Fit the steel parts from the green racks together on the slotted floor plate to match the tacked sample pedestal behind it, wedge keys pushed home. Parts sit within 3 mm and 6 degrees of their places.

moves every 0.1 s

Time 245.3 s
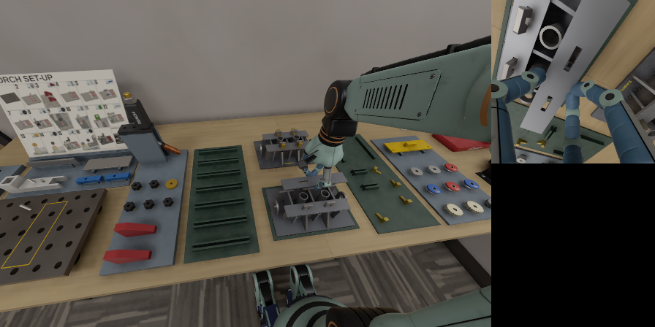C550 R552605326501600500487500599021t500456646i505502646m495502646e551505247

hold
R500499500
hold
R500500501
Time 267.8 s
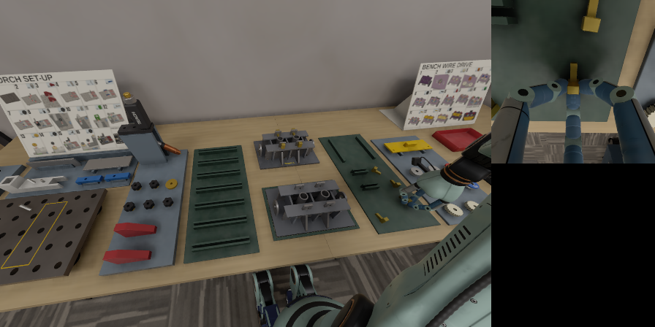C550 R641628315500600500593501464006t500486646i512508646m496503645e581518273

R495479502i489492494m509495494
R484472507t500509496
R473469512
R464469515501500500500i489492493
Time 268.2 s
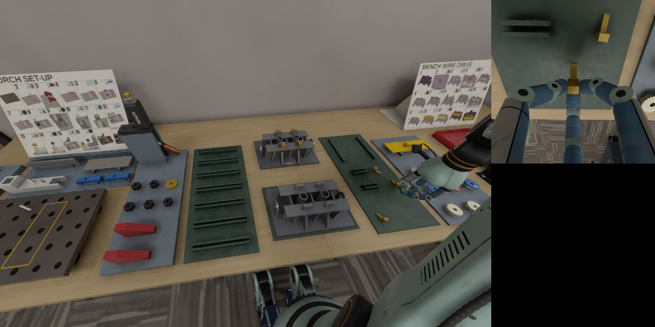C550 R632615318500600501593500464006t500486646i512508646m496502645e573514270

R460473514t500510495i488491492m510494493
R457476512501501501500t500511494i486490491m512493492
R454478510
R453480505501500501500m512494492
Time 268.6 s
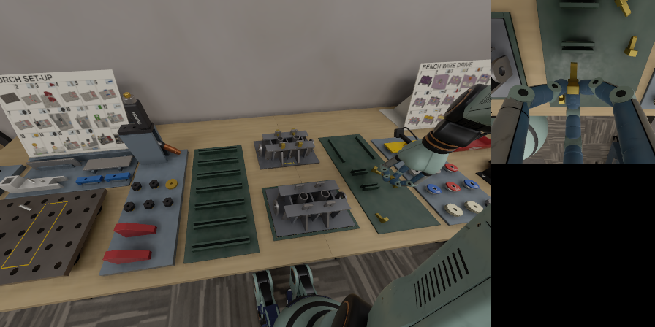C550 R613605323500600502593501464005t500486646i511508645m496502645e561510263

R453481500502500501500
R452483493
R453486488501501501500
R454488482502501501500
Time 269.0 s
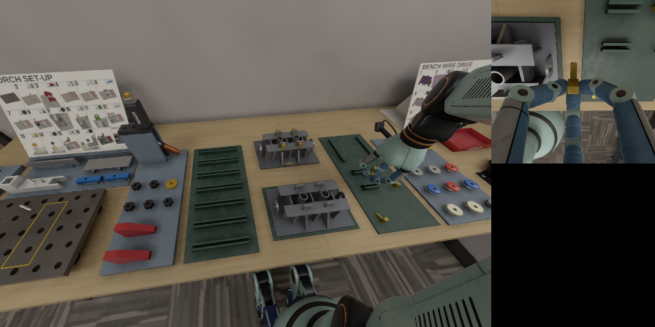C550 R592598319500600505593502463005t500486646i511508645m497502645e550506249

R456491477
R458495471501500501500
R462499467501500502500t500511494m511494493
R465505464501501502500
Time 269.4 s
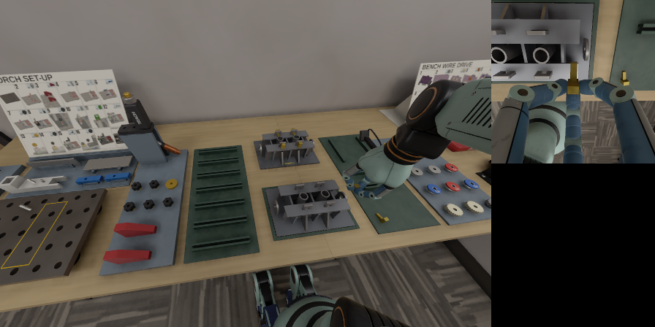C550 R575596306499600507593503463005t500486646i511508645m496502645e542505230

R468511463501501501500
R475520467
R483528475
R491528487
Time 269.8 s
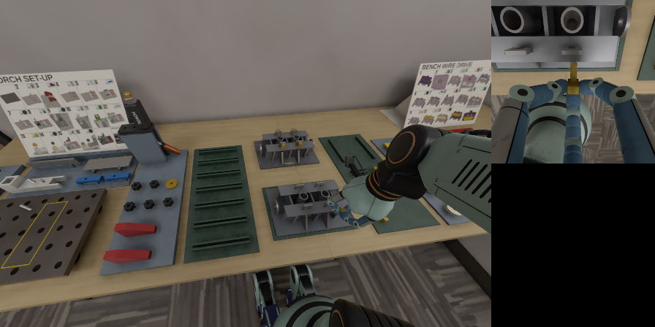C550 R565606294499600508593504462005t500486645i511508645m496502645e540507214

R497522496500500501500
R500512500
hold
hold
hold
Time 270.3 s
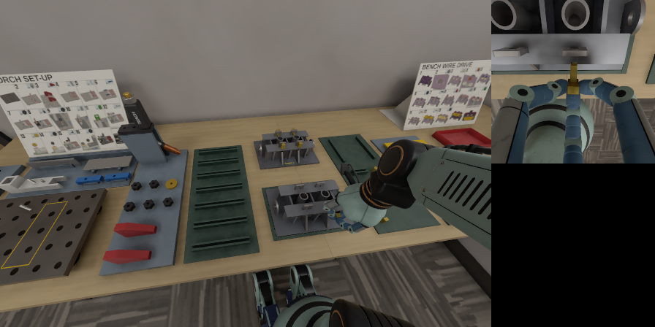C550 R565610293498600508592504462005t500486645i511508645m496502645e540507216

R500502502500498500500
R501504505500496500500i486489491m510495494
R501503506
R500501505
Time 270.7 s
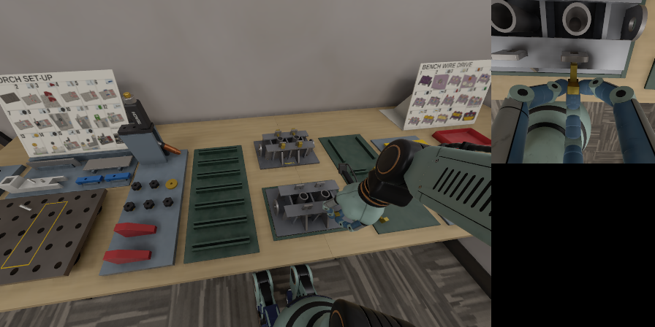C550 R565611295498600508594504465005t500486645i511508645m496502645e541506218

R499500505
R499500505
R499500506
R499500506
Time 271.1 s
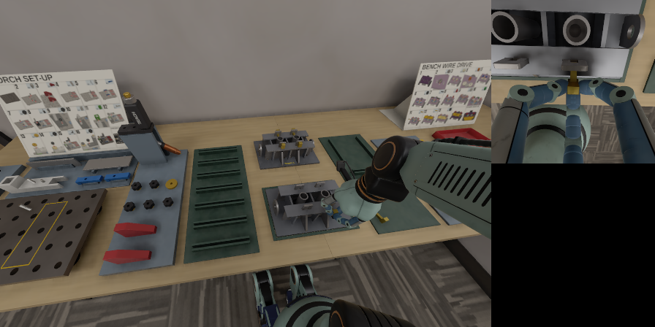C550 R565611297498600508594504465005t500486645i511508645m496502645e543506220

R499500506
R500500505
R500500503
hold
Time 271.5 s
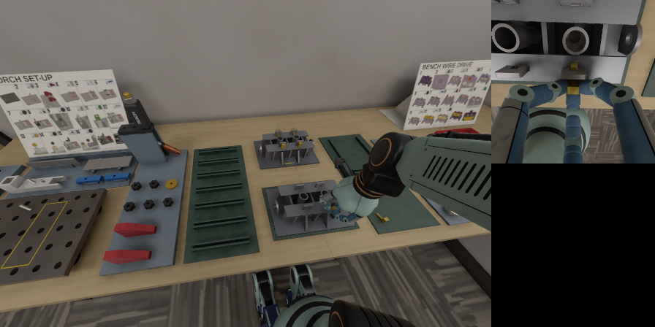C550 R564611299498600508594504465005t500486645i511508645m496502645e544506222

hold
Rt500509496i490491493m508497495
Rt500503499i496497498m503499499
Rt500499500i501501500m499500500
Rt500497500i503502500m497502500
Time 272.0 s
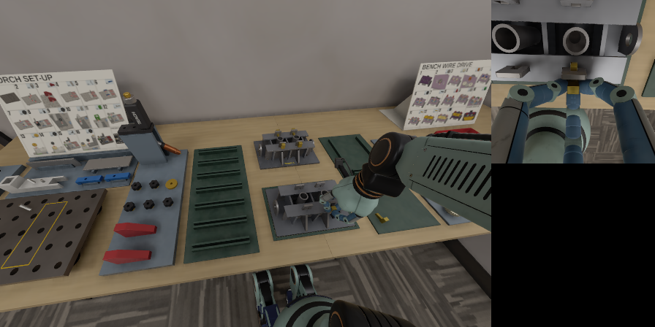C550 R564611299498600508594504465007t500485646i512508646m496503645e544506222

Rt500495500i504502500m496502500
Rt500483500i515507500m479512500
Rt500486500i512506500m480511501
Rt500492500i509504501m484509501
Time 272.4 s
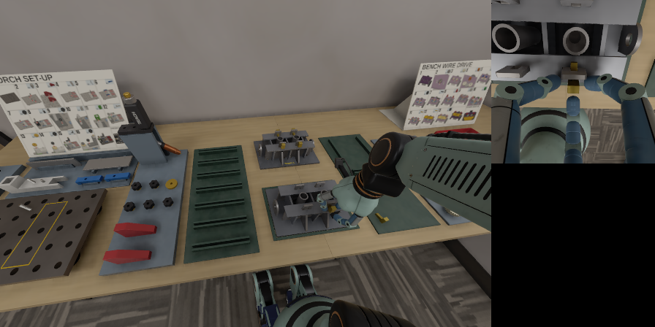C550 R564611299498600508594504465035t500471646i523514646m482511646e544506222

hold
hold
hold
hold
R499500507496502499500
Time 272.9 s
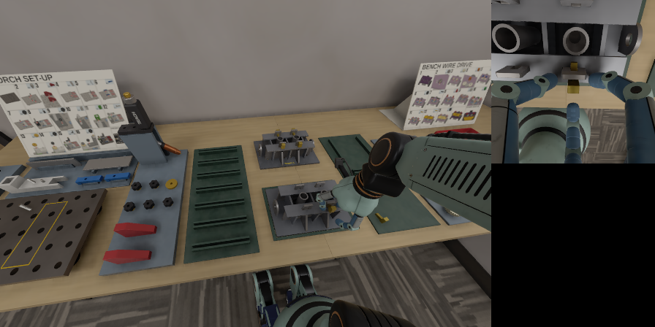C550 R564611299498600508594504465043t500470646i526515647m475515646e544506222

R498499513492503498500
R498499515494502499500
R498500512
R498500509
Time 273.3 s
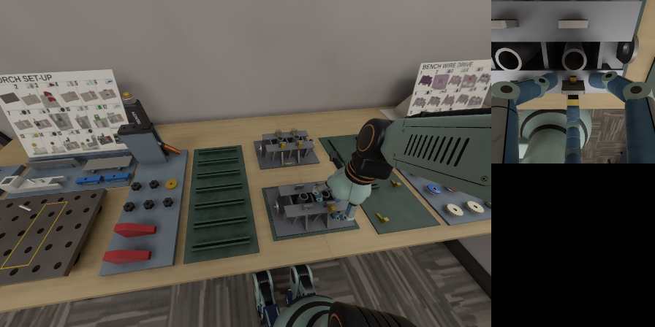C550 R564611304500600500593500462043t500470646i526515647m475515646e547505231

R499500508
R499500507
R499500505
R500500502
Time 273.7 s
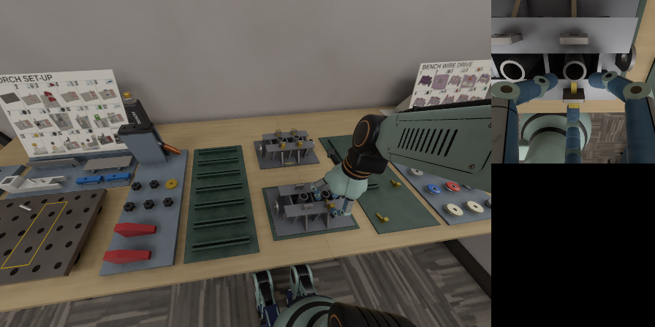C550 R563611307500600500593500463044t500470646i526515647m474515646e548505234

hold
R500500500
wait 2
R500499498
R501496497t500504500i495497500
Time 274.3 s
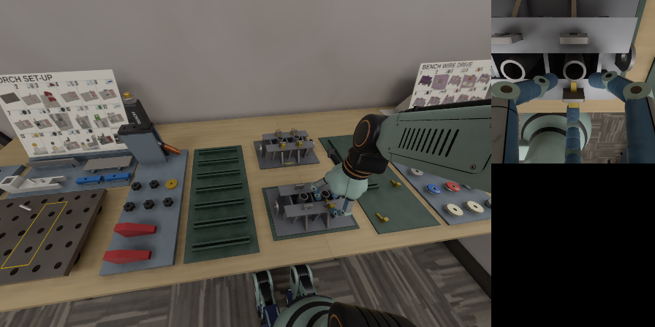C550 R563611307500600500593500463044t500470646i526515647m474515646e548505233

R501488497m500501500
R503480499t500504500m499500500
R512480502500499500500t500504500i495497500
R523486506500498500500t500504500
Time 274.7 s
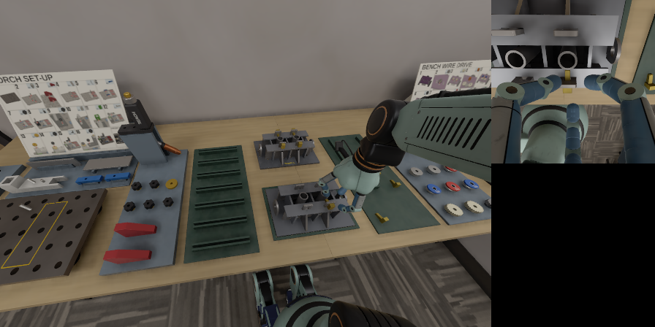C550 R567603307500600501593501464036t500476646i520512647m473515646e546505230

R536497507499496500500t500504500
R545507505499495500500t500502499i495497498m506497499
R549514501500495499500t500501501i499500500m504498500
R548519496500495499500t500501500i498499499m502499499
